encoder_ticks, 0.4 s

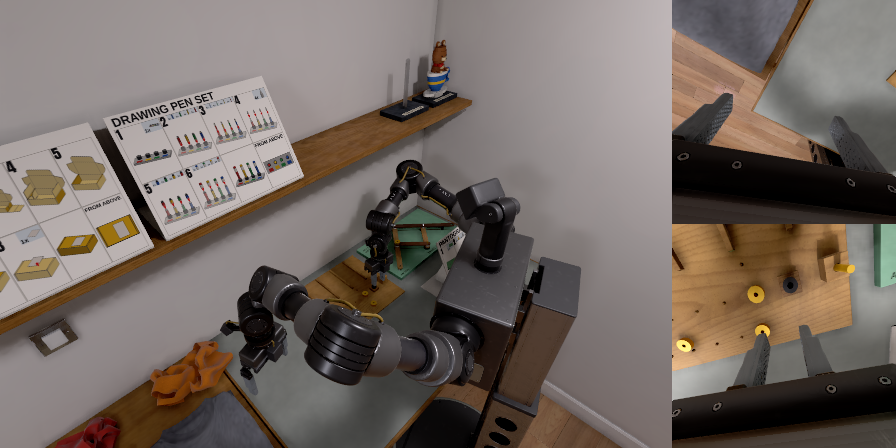R joints 100 28 -111 121 -71 -1 24, 437 -190 106, 0 0 -100, -38 -93 0, 34. L joints -21 139 21 107 -65 40 135, 447 448 360, 0 0 -100, 0 -100 0, 110. Torso joints 714. Base. Camera 7 826 1201, 42 -69 -59, -87 -49 -4
3184,2363,780,3430,1237,2033,2322,34,1811,3630,2283,3268,1304,2500,3579,110,714,0,0,2048

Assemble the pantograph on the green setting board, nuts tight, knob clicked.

3142,2280,771,3393,1257,1999,2361,34,1810,3629,2284,3270,1305,2499,3581,110,715,0,0,2048
